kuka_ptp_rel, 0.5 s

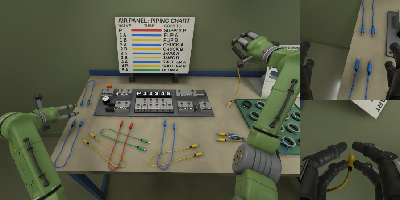R joints 29 18 53 70 65 -85 -29, 710 -371 362, 96 17 -20, 9 51 85, 7, tips 18 -12 147, 18 11 147, -18 12 146, -18 -12 147. L joints 34 -30 74 82 46 -94 100, 540 419 120, 75 15 -64, 20 -98 0, 126, tips 18 74 147, 18 -74 147, -18 -74 147, -18 74 147. Torso joints 669. Base. Head 0 46. Camera 114 0 637, 70 0 -72, 0 -100 0

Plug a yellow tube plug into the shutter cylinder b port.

R: PTP_REL {A1 1.99, A2 -8.62, A3 3.70, A4 6.25, A5 1.80, A6 -6.88, A7 0.90}
R: GRIP(6.8)
